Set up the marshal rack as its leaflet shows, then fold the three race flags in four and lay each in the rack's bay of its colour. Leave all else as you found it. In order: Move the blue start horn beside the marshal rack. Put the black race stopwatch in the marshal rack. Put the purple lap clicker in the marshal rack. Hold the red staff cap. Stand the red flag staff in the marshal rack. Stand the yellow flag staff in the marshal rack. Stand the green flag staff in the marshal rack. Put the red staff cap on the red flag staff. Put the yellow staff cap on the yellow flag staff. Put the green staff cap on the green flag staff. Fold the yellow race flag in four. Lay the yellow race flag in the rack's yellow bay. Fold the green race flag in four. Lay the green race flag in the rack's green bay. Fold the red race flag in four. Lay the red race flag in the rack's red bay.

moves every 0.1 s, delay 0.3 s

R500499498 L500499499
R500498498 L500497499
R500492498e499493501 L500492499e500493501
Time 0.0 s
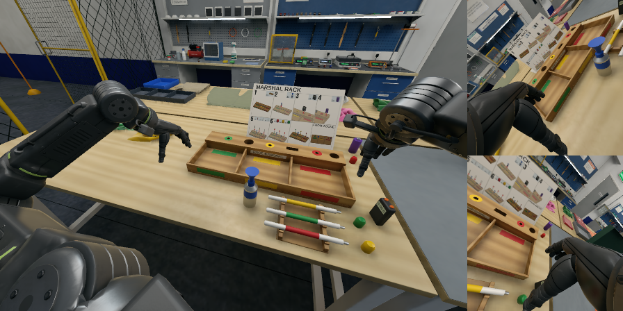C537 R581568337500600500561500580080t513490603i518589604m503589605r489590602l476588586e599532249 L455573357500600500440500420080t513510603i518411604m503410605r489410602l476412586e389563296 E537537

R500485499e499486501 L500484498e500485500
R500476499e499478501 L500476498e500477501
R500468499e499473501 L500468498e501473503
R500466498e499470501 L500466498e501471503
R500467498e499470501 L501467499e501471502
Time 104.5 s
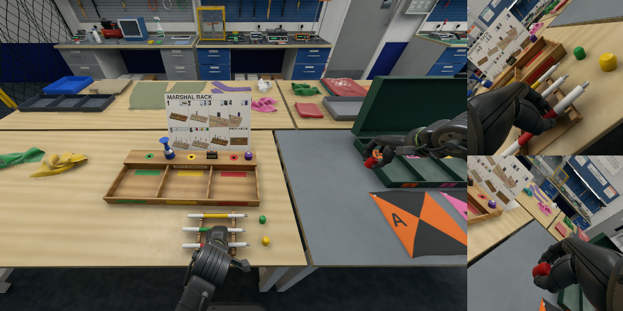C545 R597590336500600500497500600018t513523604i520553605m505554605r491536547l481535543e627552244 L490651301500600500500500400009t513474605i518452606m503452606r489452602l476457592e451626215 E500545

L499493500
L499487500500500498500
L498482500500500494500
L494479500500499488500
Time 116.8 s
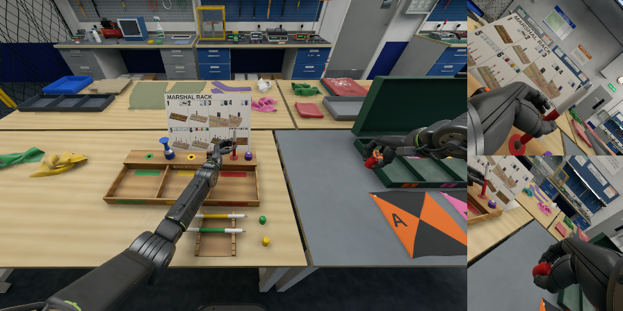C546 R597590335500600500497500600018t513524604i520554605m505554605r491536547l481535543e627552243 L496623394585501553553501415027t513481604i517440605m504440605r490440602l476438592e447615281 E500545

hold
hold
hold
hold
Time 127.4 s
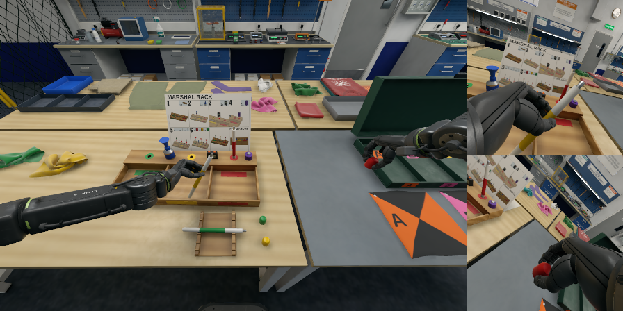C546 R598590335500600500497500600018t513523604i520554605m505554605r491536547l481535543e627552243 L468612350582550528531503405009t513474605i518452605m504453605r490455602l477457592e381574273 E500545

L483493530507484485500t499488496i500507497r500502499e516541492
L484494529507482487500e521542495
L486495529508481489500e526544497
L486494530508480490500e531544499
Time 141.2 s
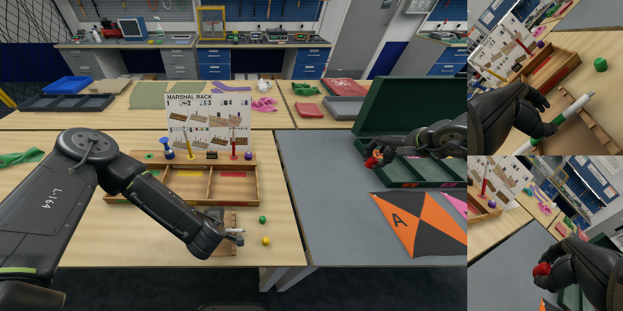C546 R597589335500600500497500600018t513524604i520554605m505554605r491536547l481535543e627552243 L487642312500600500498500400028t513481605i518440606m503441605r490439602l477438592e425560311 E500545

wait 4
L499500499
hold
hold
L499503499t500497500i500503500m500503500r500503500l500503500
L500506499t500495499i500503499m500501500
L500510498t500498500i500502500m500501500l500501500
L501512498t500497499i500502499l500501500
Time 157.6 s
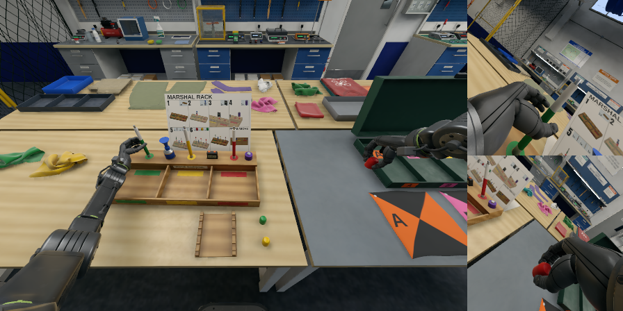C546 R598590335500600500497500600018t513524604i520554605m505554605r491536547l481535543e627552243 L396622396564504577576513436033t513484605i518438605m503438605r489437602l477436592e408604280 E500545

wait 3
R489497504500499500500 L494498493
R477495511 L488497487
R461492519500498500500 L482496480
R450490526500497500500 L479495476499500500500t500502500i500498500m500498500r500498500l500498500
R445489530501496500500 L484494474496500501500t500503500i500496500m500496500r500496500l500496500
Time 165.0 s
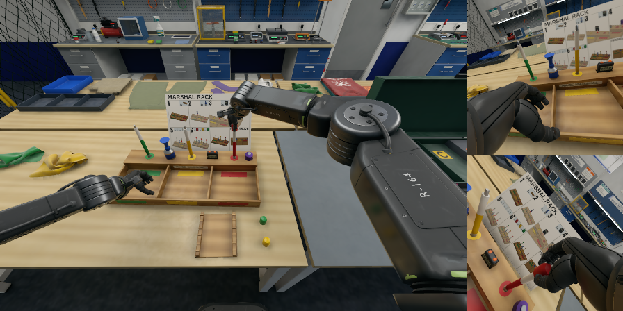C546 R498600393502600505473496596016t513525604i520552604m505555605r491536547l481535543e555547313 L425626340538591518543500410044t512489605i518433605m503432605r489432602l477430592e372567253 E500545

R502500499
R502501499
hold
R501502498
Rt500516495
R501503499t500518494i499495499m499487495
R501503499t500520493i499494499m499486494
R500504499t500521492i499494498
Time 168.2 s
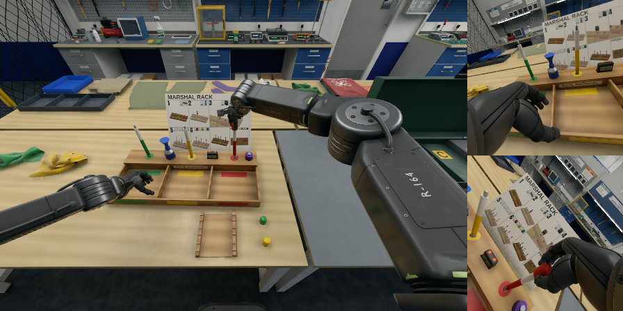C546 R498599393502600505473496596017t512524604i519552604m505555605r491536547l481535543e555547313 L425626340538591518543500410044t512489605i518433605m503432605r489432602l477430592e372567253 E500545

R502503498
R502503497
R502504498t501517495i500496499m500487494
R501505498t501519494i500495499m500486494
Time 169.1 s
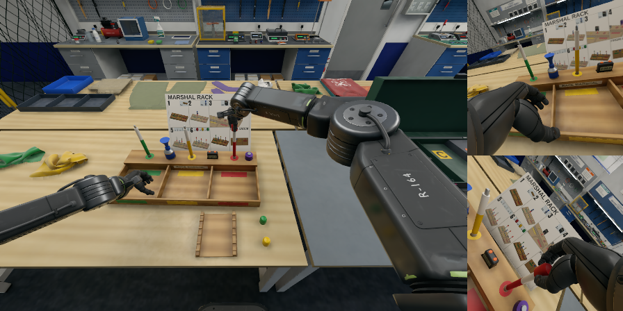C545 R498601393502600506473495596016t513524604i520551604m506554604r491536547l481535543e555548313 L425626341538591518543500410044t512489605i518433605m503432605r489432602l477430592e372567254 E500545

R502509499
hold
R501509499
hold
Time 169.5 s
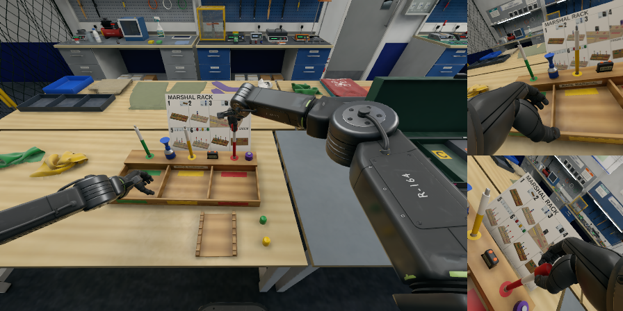C545 R498601394502600506473495596016t512524604i519551604m505554604r491536547l481535543e555548314 L425626341538591518543500410044t512489605i518433605m503432605r489432602l477430592e372567254 E500545

hold
R502500500500500500500t503522492i499493497m500489496
hold
hold
hold
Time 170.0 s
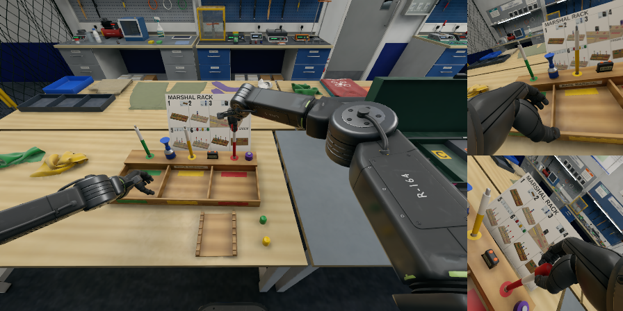C545 R498601394502600506473494596016t512524604i519551604m505554604r491536547l481535543e554548314 L425626341538591518543500410044t512489605i518433605m503432605r489432602l477430592e372567254 E500545

hold
hold
R501499499
hold
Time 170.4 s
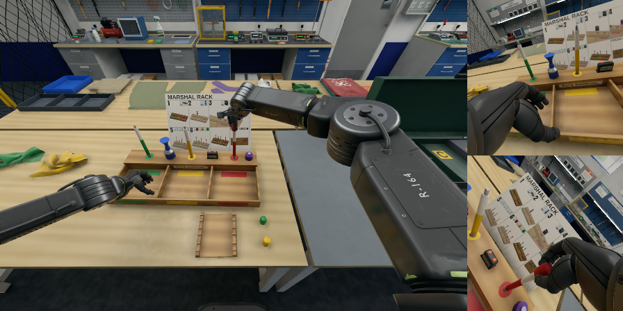C546 R498600393502600506473494596016t513525604i520552604m505555605r491536547l481535543e555547313 L425625341538591518543500410044t512489605i518433605m503432605r489432602l477430592e372567253 E500545

hold
hold
hold
Rt501519494i499493498
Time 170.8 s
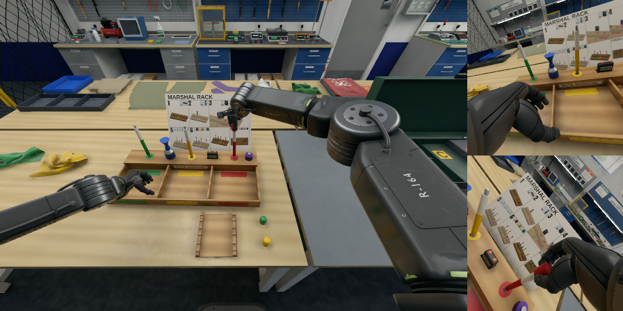C546 R498600393502600506473495596016t513525604i520552604m505555605r491536547l481535543e555547313 L425626340538591518543500410044t512489605i518433605m503432605r489432602l477430592e372567253 E500545

R502500498t500509498i500497499m500495498
R502501498t500499500i500501500m500501500
hold
Rt500498500i500502500m500501500
R502501499t500498500i500502500m500502500
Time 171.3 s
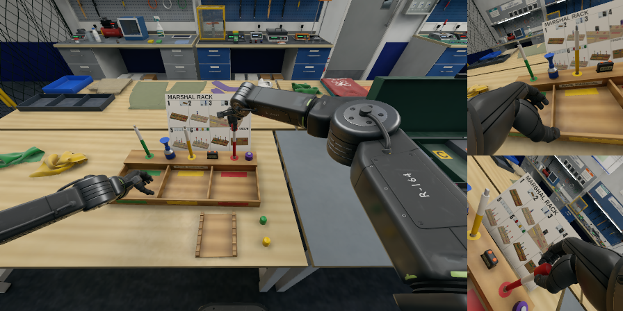C546 R498600393502600506473495596017t513524604i520552604m505555605r491536547l481535543e555547313 L425626340538591518543500410044t512489605i518433605m503432605r489432602l477430592e372567253 E500545

Rt500497500i500503500m500503500
Rm500503500
Rt500497500i500503500r500500501l500500501
Ri500503501r500498505l501498504
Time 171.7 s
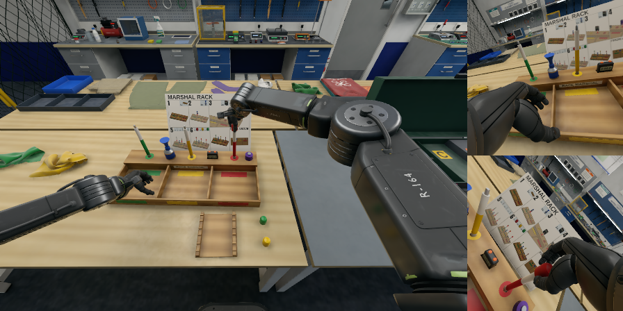C546 R498601393502600506473495596022t513522604i520555604m505558605r491536547l481535543e555547313 L425626340538591518543500410044t512489605i518433605m503432605r489432602l477430592e372567253 E500545

Ri500503501m501501500r500499504l500499503
Rt500493501i500508501m501507500r500498506l501498504
Ri500507500l500500503
Ri500506500m500505500r500499504
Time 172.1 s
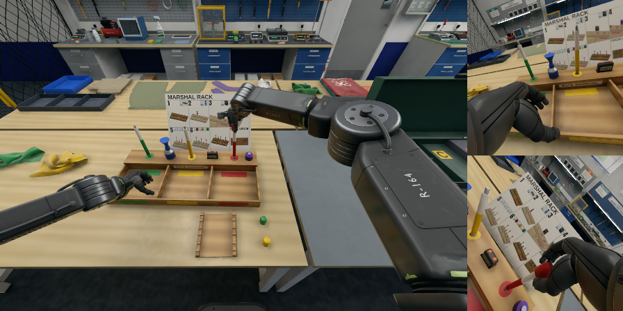C546 R499601393502600506473495596028t513519604i520559605m505560605r491535550l482534546e555547313 L425626340538591518543500410044t512489605i518433605m503432605r489432602l477430592e372567253 E500545

Rr500500502l500500501
Rl500500501
hold
Rl501500501
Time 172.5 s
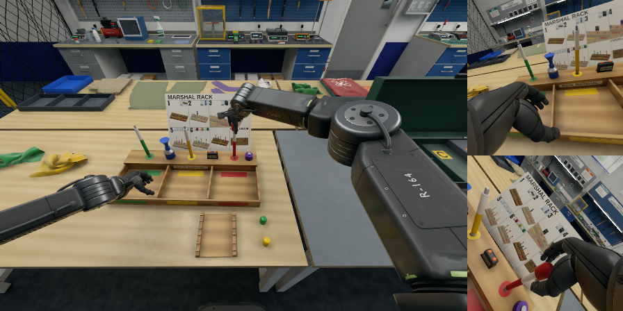C546 R499601393502600506473495596041t513512605i520566605m505566605r491534555l482533549e555547313 L425626340538591518543500410044t512489605i518433605m503432605r489432602l477430592e372567253 E500545

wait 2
R501493498t500499499i500501500m500501500l500499501
R501487498
R501479498t500499500
R502475498t500497500i500503500m500503500
R505476496499501500500t500497500i500504500m500503500
R510480494498502501500m500503500
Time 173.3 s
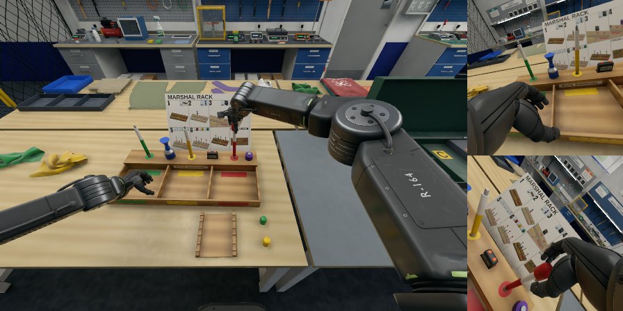C546 R499599393502600506473495596043t513512604i520567605m505567605r491534555l482532550e555546313 L425626340538591518543500410044t512489605i518433605m503432605r489432602l477430592e372567253 E500545

R523485490498504501500
R537487485498505501500
R550489479498505501500
R557490474497505501500
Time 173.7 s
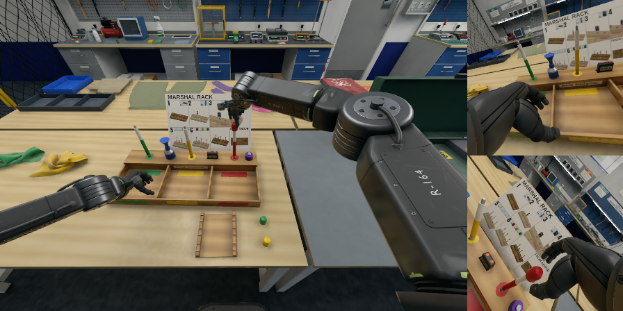C546 R500592392502600505474495597049t513509604i520570605m505570605r491534555l482532550e558542312 L425626340538591518543500410044t512489605i518433605m503432605r489432602l477430592e372567253 E500545

R562494471497504501500
R563496471497504501500t500498500i500502500m500502500
R563497471497504501500t500494500i500505500m500505500
R563496472497505501500
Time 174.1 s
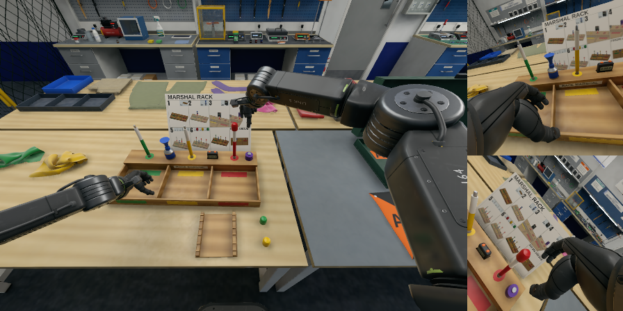C546 R515588386501600503480497598049t513509604i520571605m505571605r491534555l482532550e575538308 L425626340538591518543500410044t512489605i518433605m503432605r489432602l477430592e372567253 E500545

R562497472497505501500
R560499471498505500500
R559503471499505500500
R558507470499505500500e540503464
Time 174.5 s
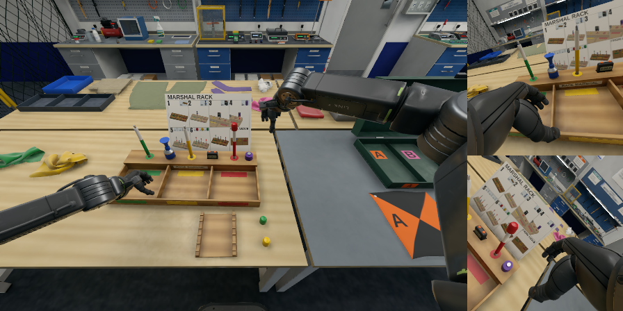C546 R534587378500600501485499599059t512504604i520575605m505575605r491534555l482532550e593537299 L425626340538591518543500410044t512489605i518433605m503432605r489432602l477430592e372567253 E500545

R557510470499504500500e538505462
R556511471499504500500e535507461
R555513471499504500500e532513462
R555515472499505499500e530514460
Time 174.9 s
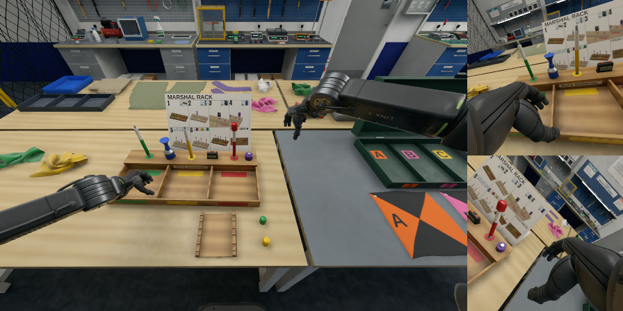C546 R552588369500600500490500600060t512503604i520576605m505575605r491534555l482532550e607538287 L425626340538591518543500410044t512489605i518433605m503432605r489432602l477430592e372567253 E500545

R554518472499505499500
R552519474500505499500
R545517477500504500500
R535514481
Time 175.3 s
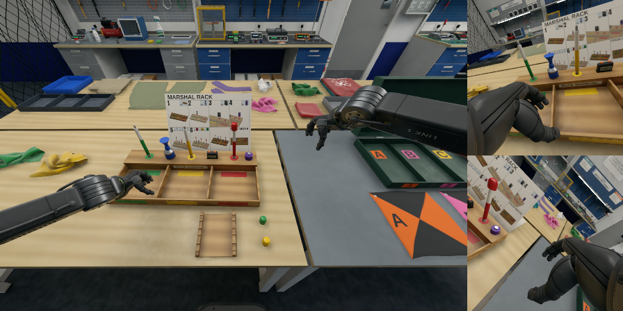C546 R570593360500600500495500600060t512503604i520576605m505575605r491534555l482532550e617543274 L425625341538591518543500410044t512489605i518433605m503432605r489432602l477430592e372567253 E500545

R522509487
hold
hold
hold
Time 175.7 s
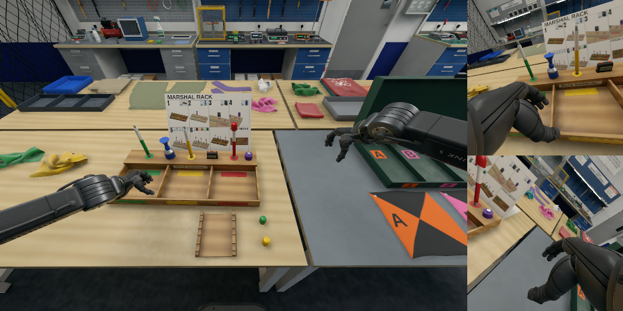C546 R583598353500600500499500600060t512503604i520576605m505575605r491534555l482532550e622547264 L425625341538591518543500410044t512489605i518433605m503432605r489432602l477430592e372567254 E500545

hold
hold
hold
R499499499
hold
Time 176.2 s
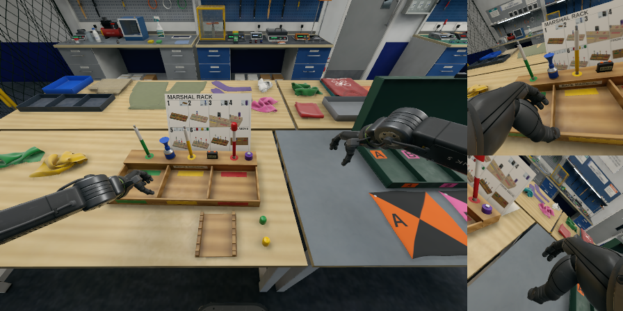C546 R585599352500600500499500600060t512503604i520576605m505575605r491534555l482532550e623547263 L425625341538591518543500410044t512489605i518433605m503432605r489432602l477430592e372567254 E500545

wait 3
Li500499500
Lt500505500i500493501m501497500r500505499l501501500
Lt500513500i501489501m501490501r501522489l502515498
Lt500518499i502482499m502483500r502532473l505532486
Lt500517498i502485498m502482499r502527460l505535468
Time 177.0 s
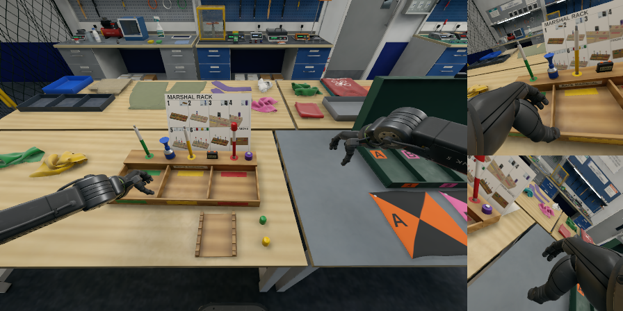C546 R585599352500600500499500600060t512503604i520576605m505575605r491534555l482532550e623547264 L425625341538591518543500410046t512490605i518431606m503432605r489433602l477430592e372567254 E500545

Lr502513468l503522464
Ll500506474
Lm500498500l500500487
Lr500500496
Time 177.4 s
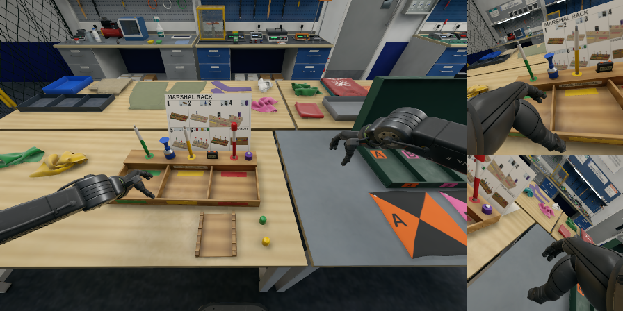C546 R585599352500600500499500600060t512503604i520576605m505575605r491534555l482532550e623547264 L425625341538591518543500410080t512509603i520412605m505413605r492467564l482468564e372567254 E500545

Ll501500497
hold
hold
L508500496500504501500t500492501i500505501m500503500r500500499
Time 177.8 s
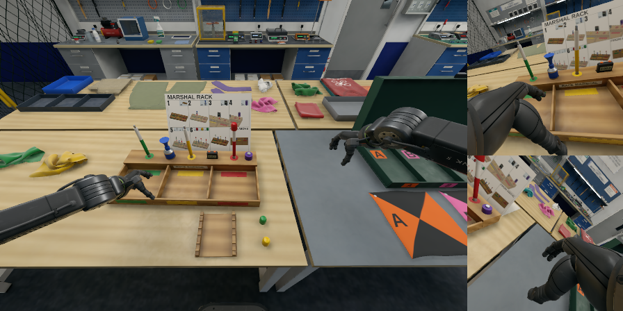C546 R585599352500600500499500600060t512503604i520576605m505575605r491534555l482532550e623547264 L425625341538591518543500410080t512511603i520411604m505410605r492467557l482468550e372567254 E500545

L517500494500508503500t500487501i500511501m500509500
L530500490500514504500t500484501i500514501m500512500
L539500488500518506500t500486500i500512500m500512500
L546500487500521506500t500494500i500511500m500512500
L548501487500521507500t500494500i500504500m500510500
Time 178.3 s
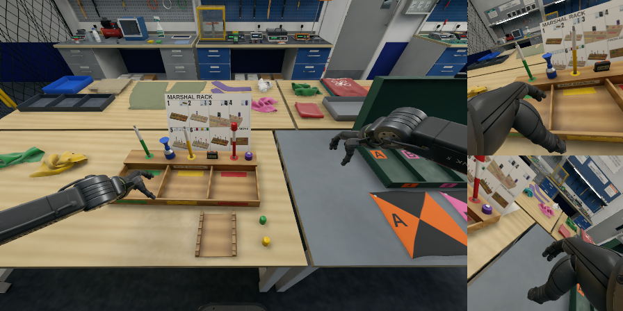C546 R585599352500600500499500600060t512503604i520576605m505575605r491534555l482532550e623547264 L428626340537591517539501408071t512501604i520419606m505416605r492467556l482468550e372568255 E500545

L549502486500522507500i500504500m500505500
L548504484500522507500i500501500m499500500
L549505483501522507500t501493500i500503500m500501500r500499499l500499499
L550505482501522507500t500498500i500501500r500499500l500499500e516516525
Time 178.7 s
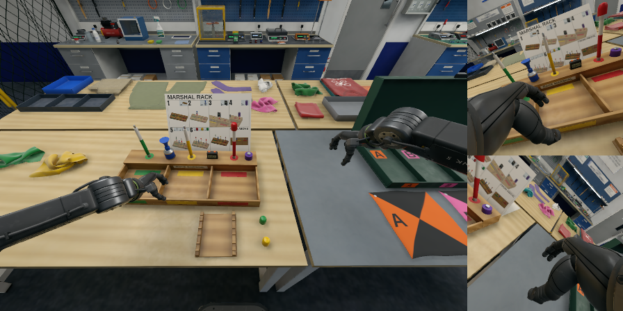C546 R585599352500600500499500600060t512503604i520576605m505575605r491534555l482532550e622547264 L442626336534594509518503402048t512491604i520431606m505430605r492467556l482468550e375572260 E500545

L551504480500522507500t500494500i500503500m500505500r500500499l500500499
L551503478500523507500t500503500i500499500m500501500r500500501l500500501
L552503477500523507500i500499500
L552503478500522506500i500499500m500499500
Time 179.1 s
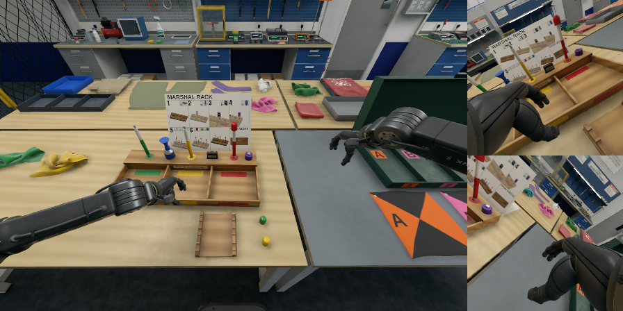C546 R585599352500600500499500600060t512503604i520576605m505575605r491534555l482532550e622547264 L457628330527596502494504400041t513486604i520433606m505431605r492466555l482467549e380578267 E500545

L553503480500522506500
L554504481500522506500
L556505480501521506500e540516536
L558507478502519506500e545517535
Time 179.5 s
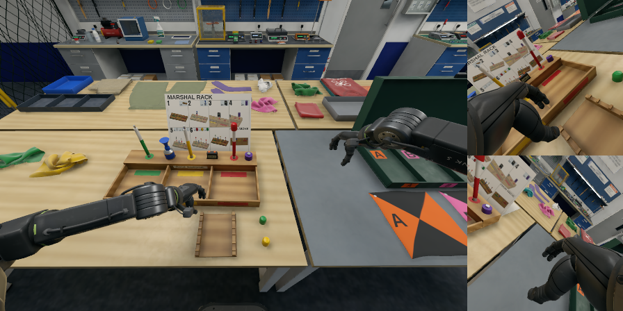C546 R585599352500600500499500600060t512503604i520576605m505575605r491534555l482532550e622547263 L473629323519598496469502405043t513489604i520432606m505432605r492466556l482467550e387584276 E500545

L560508476503516505500
L561509474503515505500
L563512473503514504500
R499499499 L564514472503513504500
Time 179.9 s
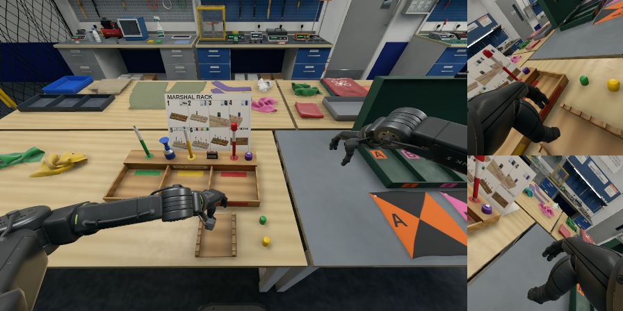C546 R585599352500600500499500600060t512503604i520576605m505575605r491534555l482532550e622547263 L491631317511599494449500414044t513489604i520432606m505432605r492466556l482467550e401589287 E500545

L562516474503513504500e561518517
L557516477504514504500e557512514
L544516483504514503500
L530517488504512503500
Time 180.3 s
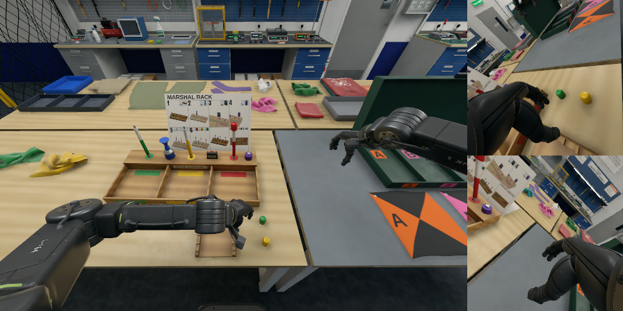C546 R585599352500600500499500600060t512503604i520576605m505575605r491534555l482532550e622547263 L511635309505600496436500423044t513489604i520432606m505432605r492466556l482467550e419597294 E500545

L516519494502508502500
L506521497
L501520499
L499516499
